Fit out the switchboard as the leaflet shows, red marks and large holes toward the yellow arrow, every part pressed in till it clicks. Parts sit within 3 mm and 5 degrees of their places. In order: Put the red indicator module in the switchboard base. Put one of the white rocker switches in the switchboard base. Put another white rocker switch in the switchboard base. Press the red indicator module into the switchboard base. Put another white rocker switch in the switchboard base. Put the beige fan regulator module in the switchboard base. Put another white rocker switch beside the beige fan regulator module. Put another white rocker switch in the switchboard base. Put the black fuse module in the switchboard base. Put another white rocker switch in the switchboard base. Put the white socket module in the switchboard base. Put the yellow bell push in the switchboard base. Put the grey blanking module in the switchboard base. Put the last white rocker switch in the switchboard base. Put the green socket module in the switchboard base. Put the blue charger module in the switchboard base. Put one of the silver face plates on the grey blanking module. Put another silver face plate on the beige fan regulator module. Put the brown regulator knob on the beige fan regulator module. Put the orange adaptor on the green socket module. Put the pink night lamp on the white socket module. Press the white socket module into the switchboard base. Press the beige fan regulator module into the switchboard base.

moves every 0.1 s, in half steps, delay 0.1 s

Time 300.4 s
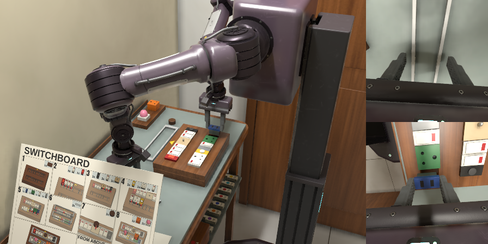C532 R527706568500600499408501539044e540609635 L453721508501600500434500425073e460603451

hold
hold
R500500500
R499502502
R496504502
R499506502502500501500
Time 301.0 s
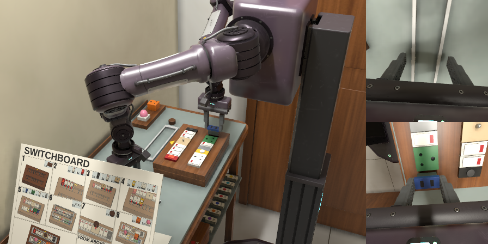C532 R526706568500600499408501539044e540609635 L453721508501600500434500425073e460603451

R500510500
R500512500
hold
hold
hold
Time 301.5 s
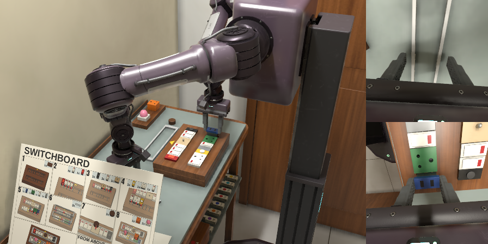C532 R525708568500600500408500539044e539610635 L453721508501600500434500425073e460603451

R504500501
R504502501498500499500
R503504500
R503504500
R503504500
R503506500
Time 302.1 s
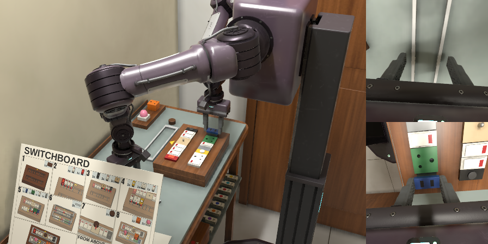C532 R526709568501600499408501539044e540611635 L453721508501600500434500425073e460603451

R502506501
R502506501
R500504503
hold
hold
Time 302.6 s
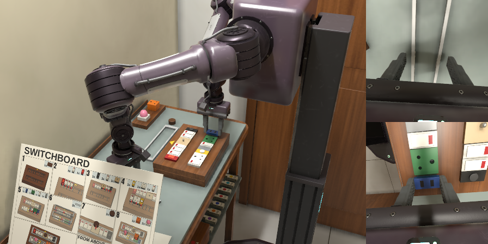C532 R525711568501600499408501539044e540611635 L453721508501600500434500425073e460603451

R502506501503500500500
R503512502
R503516502
R505514503
R505514503
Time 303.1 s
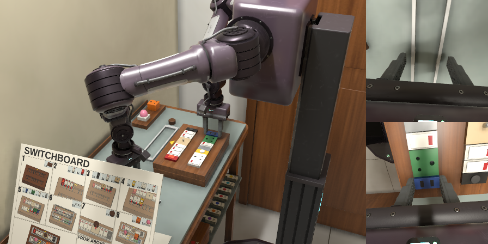C532 R525713568501600500408501539044e540612634 L453721508501600500434500425073e460603451

R505516503
R505516503
R505514503e493502493
R505518503501500498500
R505522503
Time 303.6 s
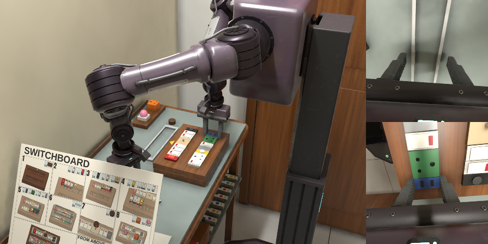C532 R525714568500600500408500539044e539613634 L453721507500600500434500425073e460603451

hold
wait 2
R505516503
R505510503
R505506503
R505502503
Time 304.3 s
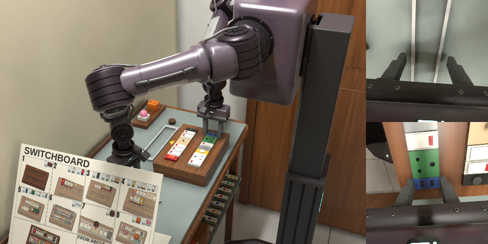C532 R525714568500600500408500539044e539613634 L453721508501600500434501425073e460603451

R505500503
R505498503
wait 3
R505500503501500498514
R505500503501500498510
hold
hold
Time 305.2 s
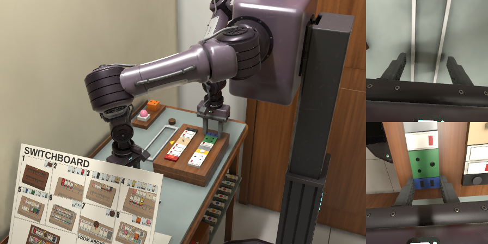C532 R526714568501600500408501539057e539613634 L453721508501600500434500425073e460603451

R503500500
R501498498
R501488498
R498474499500500500504
R484468506499500502500
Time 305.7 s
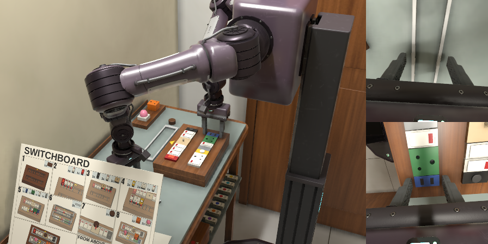C532 R526711568501600500408501539054e539611634 L453721508501600500434500425073e460603451

R462470515499500502509
R442480523499500502500
R425492530499500502504e490478497
R418500532 L497500505
R414504534500502500504 L493502510
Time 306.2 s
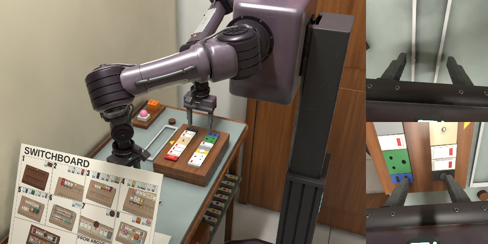C532 R509707575500600499408500539067e538606635 L452721508501600500434500425073e459603451

R417506534 L490502510
R416506531502500501503 L490500510500502503500
R423508529e471494479 L492498511
R433514526 L492500511
R446526520 L492502511
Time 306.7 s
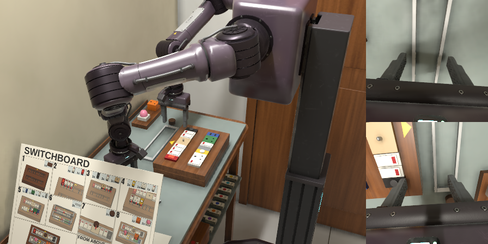C532 R486710583500600500408500540074e531605630 L449721511499600500434500425073e459603455

R461540516 L493502510
R475538511 L490500510
R488532506 L490500510
R496524502499500502500 L490498510
R500518500 L493498510
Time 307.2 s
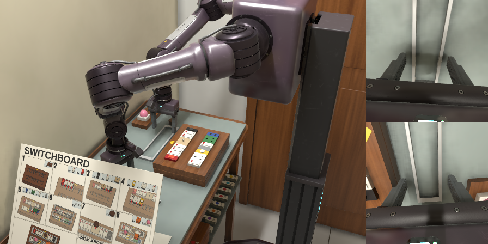C532 R479720586500600500408500539074e528610626 L446722514500600500434500425073e458604458

R500510500
L500500500
R503498500
hold
hold
L503506500
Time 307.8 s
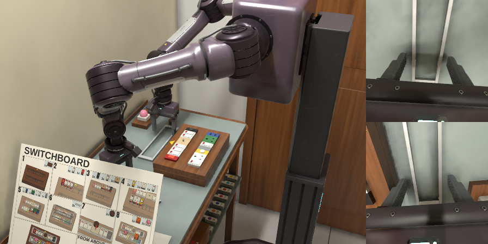C532 R479721586500600500408500539074e528610625 L445722515500600500434500425073e458604459

L501512498
L501514498
L503512500
L503512500
L503512500
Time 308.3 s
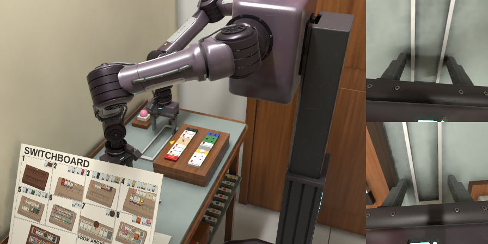C532 R479721586500600500408500540074e528610625 L445726515500600500434500425073e459607460

hold
hold
L501498498500500500460
L503498500498500499460
L503498500500500500460
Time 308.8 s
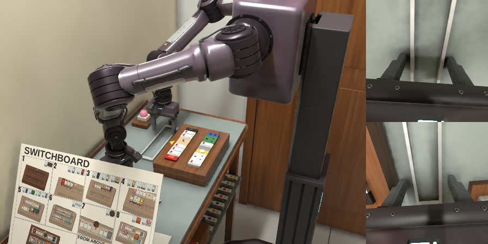C532 R479721586500600500408500540074e528610625 L445727514500600500434500425072e459607461

L502498501500500500460
L501500498500500500460
L501500498500500500490
L503500500500500500490
L503500500500500500490
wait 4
L503480500
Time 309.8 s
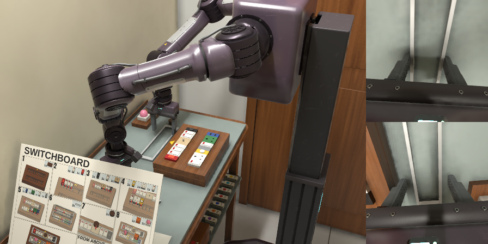C532 R479721586500600499408500540074e528610625 L445727515500600500434500425058e459607460

L504462501500502500500
L511448508500508500500
L526444516500514500500
L540436526500524500500
L554436534498530499500
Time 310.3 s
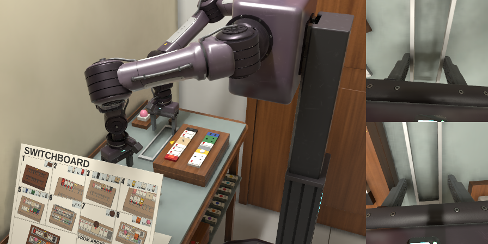C532 R479721586500600500408500539074e528610625 L449715517500600500428500431058e458600458

L564454538497534500500e493474534
L568476539500534500500
L574490538500534500500
L577496540500534500500
L580498540500536500500
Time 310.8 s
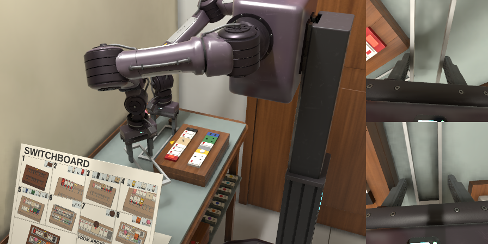C532 R479721586500600499408500540074e528610625 L467707528499600500410499457058e457597468

L581498538500536500500
L581496538500534500500
L576496537500534500500
L578496536498534499500e510504569
L576496537498534499500
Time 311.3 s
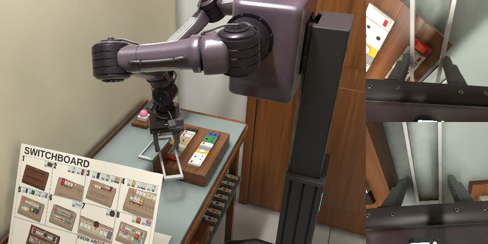C532 R479721586500600499408500539074e528611625 L488706538500600500401500490058e458599485

L575496539500534500500
L577496540501534498500
L578498539501534498500
L579500541500534500500
L580508543502534501500
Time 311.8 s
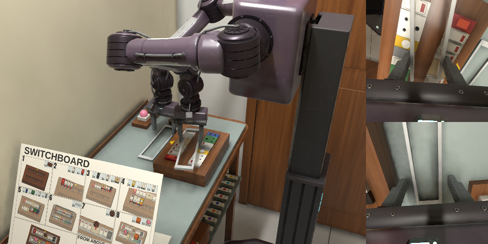C532 R479721586500600499408500540074e528611626 L509706549500600500403500522058e466602505

L575514539503530500500
L545518523501518498500
L515516506
L500510497
hold
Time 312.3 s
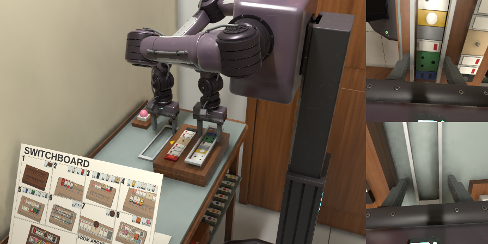C532 R480721586500600499408500540074e528611625 L522710557501600500408500539058e472606514

hold
hold
hold
L501500498
L498502499
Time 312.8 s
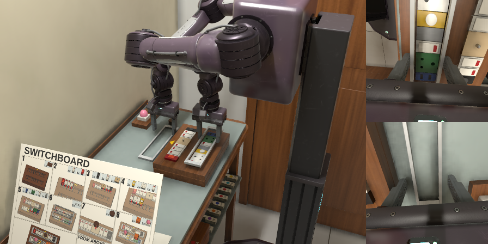C532 R480721586500600499408500539074e528611626 L521710557501600500408500539058e472606514

hold
L500502497
L501502498
L501502498497500500500
hold
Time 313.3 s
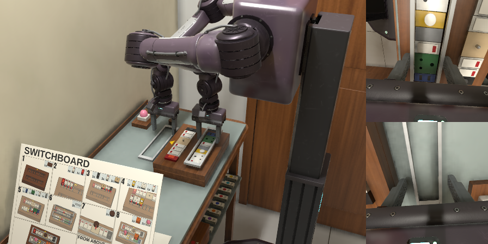C532 R479721586500600499408500540074e528611626 L521711557501600500408501539058e473606514

hold
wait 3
L500498497
hold
hold
hold
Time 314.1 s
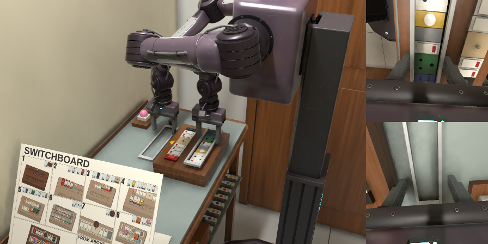C532 R479721586500600499408500540074e528611626 L521711557501600499408501539058e473606514

L501500496
L501500496502498501500
L501500496
L501500496501500498500
hold
L501500498
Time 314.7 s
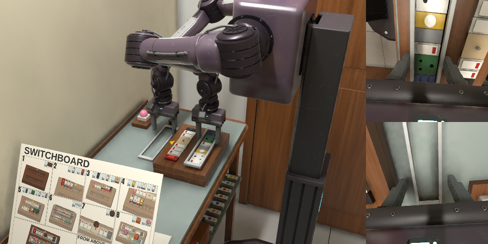C532 R479721586500600499408500540074e528611626 L520712556501600500408501538058e472606513

hold
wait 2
L502500497
hold
L501502498502500501500
hold
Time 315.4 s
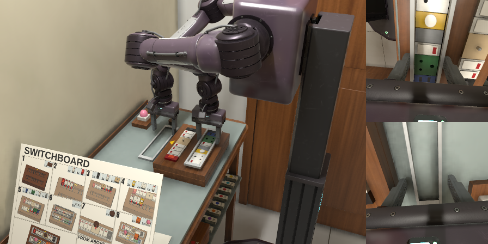C532 R479721586500600499408500540074e528611626 L521712556501600500408501538058e472607513

L501502498
hold
L501504498
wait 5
L504502498
hold
hold
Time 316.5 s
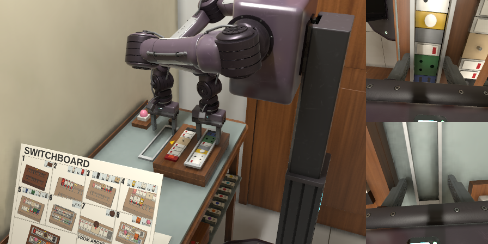C532 R479721586500600499408500540074e528611625 L521712557501600500408501539058e473607514

hold
L502498497
L502500497
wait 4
L502502497
L502506497
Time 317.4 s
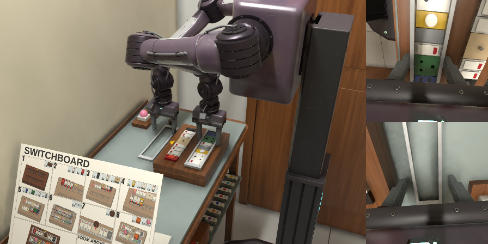C532 R479721586500600499408500540074e528611626 L521713556500600501408500539058e473607514

L501506498
L501506498
L501506498
L501506498500500500500
L501508498
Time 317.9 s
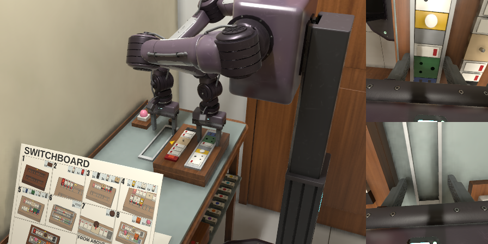C532 R479721586500600499408500540074e528611626 L521714556500600500408500539058e473608514

L501510498
L502514497
L502516497
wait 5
L502518497
hold
L502514497
L502508497
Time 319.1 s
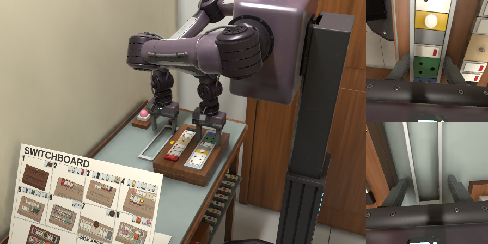C532 R479721586500600499408500539074e528611625 L521714556500600500408500539058e473608514

L502504497
L502500497
L502498497
L502496497
hold
L502494497
hold
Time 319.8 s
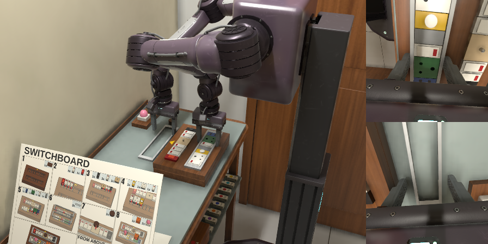C532 R479721586500600499408500540074e528611626 L521714556500600500408500539058e473608514

hold
hold
hold
L501494498
L501492498
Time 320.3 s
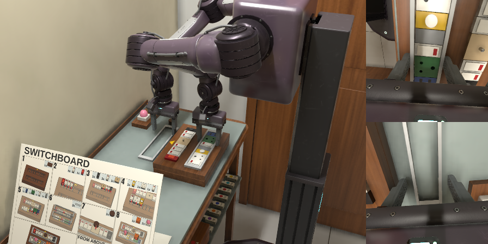C532 R479721586500600499408500540074e528611626 L521713556501600500408500539058e473608514

L501490498
L501490498
L501490498
hold
hold
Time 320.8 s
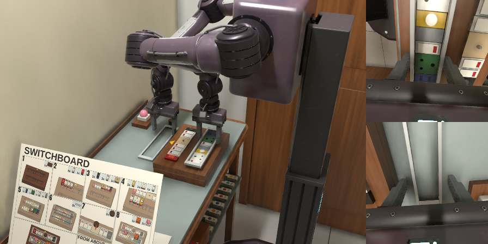C532 R479721586500600499408500540074e528611626 L521711557501600500408500539058e473606514

L501502496
hold
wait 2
L501500498
L501504498
L501506498
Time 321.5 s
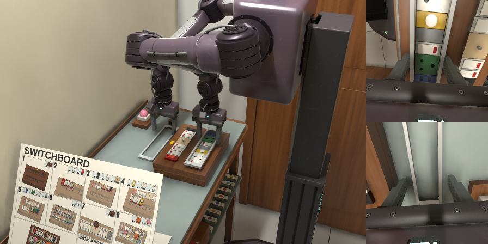C532 R479721586500600499408500539074e528611626 L521712556501600500408500539058e473607514

L501504498
hold
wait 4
L500502497
hold
hold
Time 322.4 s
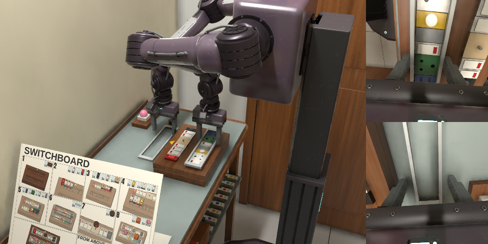C532 R480721586500600499408500540074e528611625 L521712556500600500408500539058e473607514

L500504497
hold
hold
L500502497
L500500497
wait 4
L501500498
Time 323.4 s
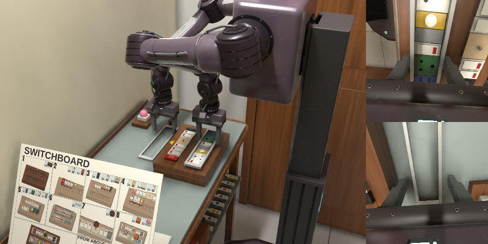C532 R479721586500600499408500540074e528611626 L521712556501600500408500539058e473607514

hold
L501500498
L500502497
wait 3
L500500497
L500502497
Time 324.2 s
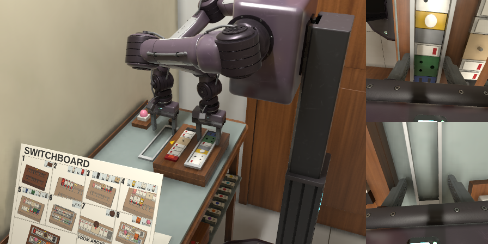C532 R479721586500600499408500540074e528611626 L521713556501600500408501539058e473607513

L501504498
L501504498
L501502498
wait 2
L501500498
L501502498
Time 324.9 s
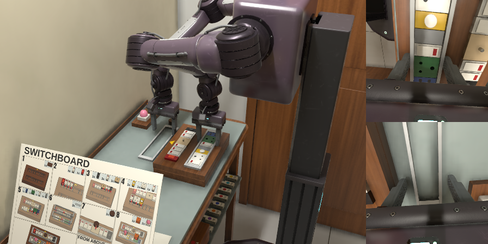C532 R479721586500600499408500539074e528611625 L521714557501600500408500539058e473608514

L501502498
hold
hold
L501502498
L501504498
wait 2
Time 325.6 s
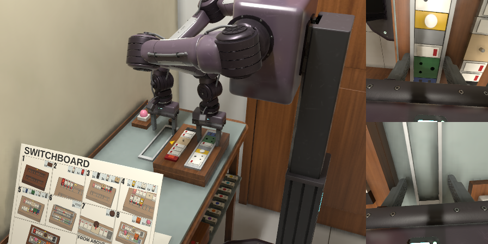C532 R479721586500600499408500540074e528611625 L521714556500600500408500539058e473608514

L501506498
L500510497
L500514497
L500518497
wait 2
L500514497
L500510497
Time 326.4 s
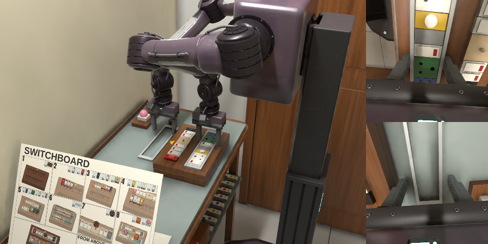C532 R480721586500600499408500539074e528611625 L521714556500600500408500539058e473608514

L500506497
L501502498
hold
L501500498
L501498498
hold
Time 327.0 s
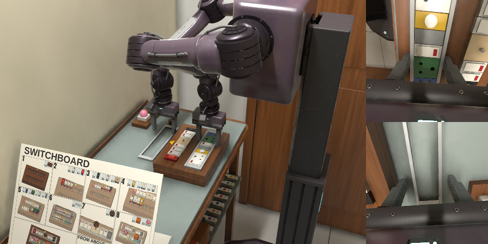C532 R479721586500600499408500540074e528611626 L521714556500600500408500539058e473608514

L501496498
hold
hold
hold
hold
L501496498500500500514
L501496498500500500509
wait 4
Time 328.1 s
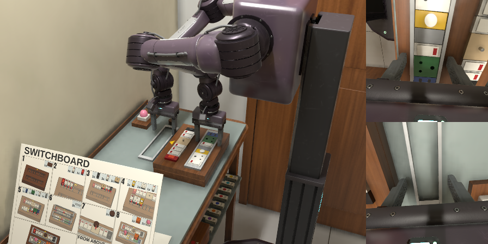C532 R479721586500600499408500540074e528611626 L521714557500600500408500539067e473608514

hold
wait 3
L500496497
L500488497
L501484498
L503482500
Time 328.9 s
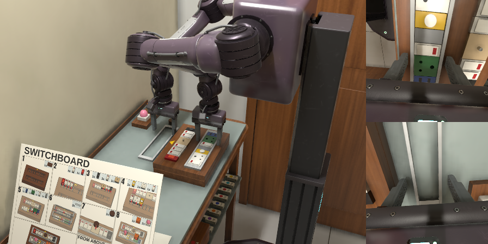C532 R479721586500600499408500540074e528611626 L521712557500600500408500539067e473607514

L490484493500500500493
L468486480
L451488472500500500486
L443490469
L442492471500500500478
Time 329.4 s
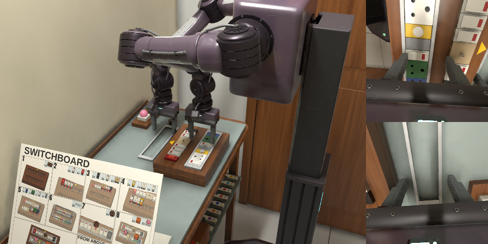C532 R479721586500600499408500540074e528611625 L511709552500600500408500539054e467602506

L443494474
L443500476500502500493
L442504478e482480463
L448506480500500500496
L460508484
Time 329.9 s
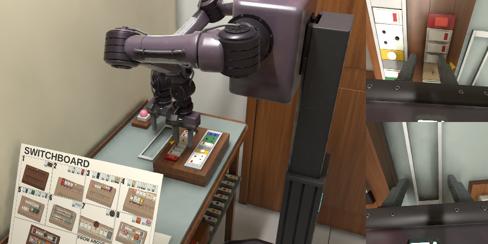C532 R479721586500600499408500540074e528610625 L496709546501600500408500539034e461597495

L475510487
L489508495
L500506497
hold
hold
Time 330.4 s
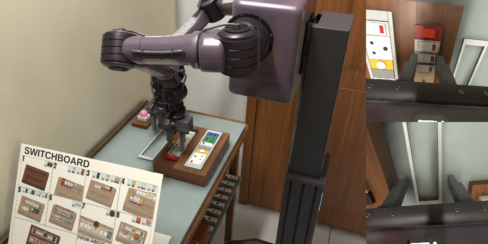C532 R479721586500600499408500540074e528610625 L492711545500600500408500539034e460598493

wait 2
L502502497
L504504498
L504504498
L501504498502500501500
L501506498
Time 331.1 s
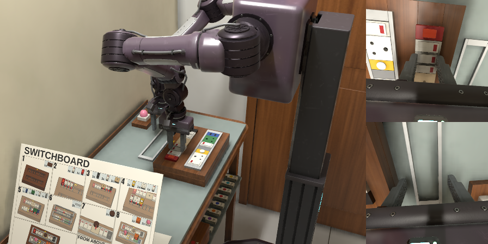C532 R479721586500600499408500540074e528610625 L492712545500600500408500539034e461599494

L501510498
L501514498
L501516498
L501520498
L500524497
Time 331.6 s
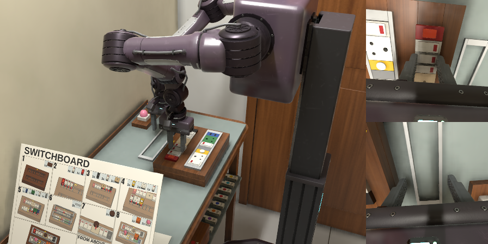C532 R480721586500600500408500539074e527610625 L492712545500600501408500539034e461599494

L500528497
L500532497
L500534497
L501538498
hold
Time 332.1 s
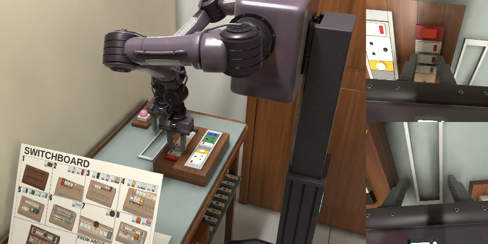C532 R480721586500600500408500539074e527610625 L492712545500600501408500539034e461599494

hold
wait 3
L501532498
L501526498
L501520498
L501514498
